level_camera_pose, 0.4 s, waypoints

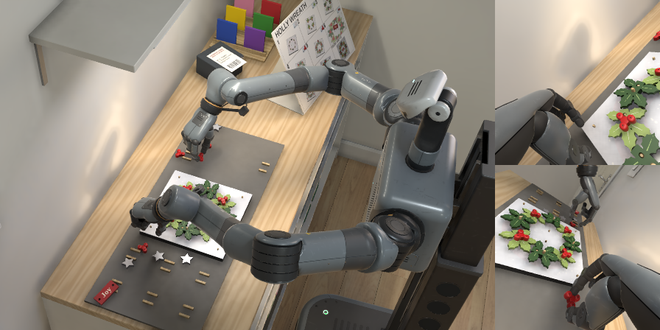R -36 1416 1346, 0 100 0, -68 1 -73, 7, tips 16 29 123, 25 61 125, 6 45 63, -14 43 56. L -149 1419 1074, 0 100 1, 84 0 -54, 17, tips 17 -23 124, 26 -69 125, 6 -44 75, -13 -40 66. Base. Camera 1486, 5 73 68, 100 -7 0
R491854587500600500432501427007t500500500i500500500m500500500r500500500 L463855519500600501584500446017t500500500i500500500m500500500r500500500 B500500500

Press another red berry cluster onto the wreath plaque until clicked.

R497852569500600500417500444000t503512497i499488496 L457861510500600500568500426017r500500499
